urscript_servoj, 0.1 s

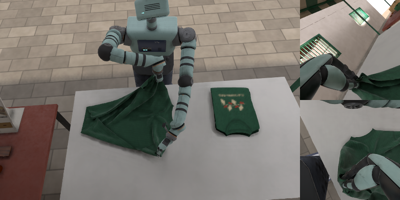R joints 124 32 -91 108 144 -86 95, 303 40 206, -62 -28 -73, 67 30 -68, 0, tips 10 32 105, 18 40 105, 1 42 106. L joints 77 13 -12 26 73 -36 -34, 789 65 114, 42 -27 -87, -73 47 -50, 0, tips 12 -31 106, 18 -41 105, 6 -43 107. Torso joints 215. Base. Camera 1099 70 1284, -49 -5 -87, -5 100 -4
servoj([2.1675, 0.5536, -1.5866, 1.8879, 2.5206, -1.5074, 1.6598]) # right
rq_move(255) # right
set_thumb([0.010, 0.032, 0.105]) # right
set_index([0.018, 0.040, 0.105]) # right
set_middle([0.001, 0.042, 0.106]) # right
servoj([1.3442, 0.2189, -0.2011, 0.4583, 1.2804, -0.6200, -0.5923]) # left
rq_move(255) # left
set_thumb([0.012, -0.031, 0.106]) # left
set_index([0.018, -0.041, 0.105]) # left
set_middle([0.006, -0.043, 0.107]) # left
set_torso([0.215])
set_base([0.000, 0.000, 0.0000])

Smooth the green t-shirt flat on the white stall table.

servoj([2.1618, 0.5147, -1.5923, 1.8639, 2.6240, -1.5288, 1.6724]) # right
set_thumb([0.015, 0.058, 0.094]) # right
set_index([0.015, 0.025, 0.097]) # right
set_middle([0.004, 0.033, 0.101]) # right
servoj([1.3435, 0.2191, -0.2016, 0.4600, 1.2797, -0.6200, -0.5910]) # left
set_thumb([0.016, -0.057, 0.094]) # left
set_index([0.016, -0.025, 0.098]) # left
set_middle([0.004, -0.033, 0.101]) # left
set_base([0.000, 0.000, -0.0002])
